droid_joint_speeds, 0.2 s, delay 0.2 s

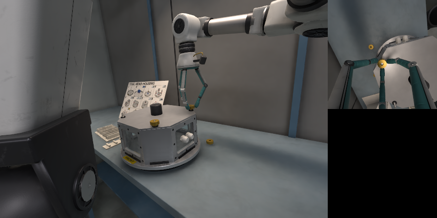R joints 60 62 -58 109 -102 99 134, 447 -273 181, 0 0 -100, 3 100 0, 28, tips 0 -22 199, 16 12 199, -17 10 200. Torso joints 423. Base. Camera -143 -169 328, 97 1 -25, -2 -99 -10

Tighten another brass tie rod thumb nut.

[0.06, 0.02, -0.07, 0.00, 0.03, -0.02, -2.23, 0.79, 0.000, 0.006, 0.000, 0.006, 0.001, 0.000, -0.008, 0.006, 0.000, 0.000, 0.000, 0.000, 0.00]
